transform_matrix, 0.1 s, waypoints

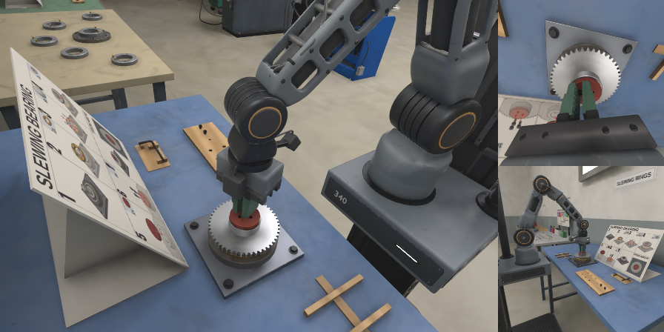R 426 -76 93, -1 1 -100, -34 94 1, 9. Base. Camera 652 214 482, -47 -61 -63, -83 55 8
matrix: -0.940 -0.342 -0.010 0.426 -0.342 0.940 0.005 -0.076 0.007 0.008 -1.000 0.093; gripper: 0.009
base: 0.000 0.000 0.000

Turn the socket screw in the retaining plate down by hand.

matrix: -0.943 -0.332 -0.010 0.427 -0.332 0.943 0.005 -0.076 0.008 0.008 -1.000 0.093; gripper: 0.016
base: 0.001 0.000 0.000
